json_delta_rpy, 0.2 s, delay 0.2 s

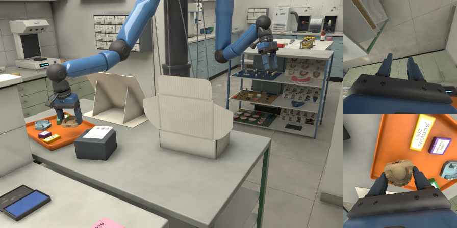R 263 -702 68, -15 13 -98, -55 -84 -3, 67. L 404 270 225, 38 0 -93, 0 100 0, 41. Base. Camera 1505 -815 526, -85 40 -35, 44 90 -2

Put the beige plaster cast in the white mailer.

{"right": {"position": {"x": 49.0, "y": 12.0, "z": 28.8}, "rotation": {"roll": -2.8, "pitch": -2.9, "yaw": 12.0}, "grip": 0.61}}
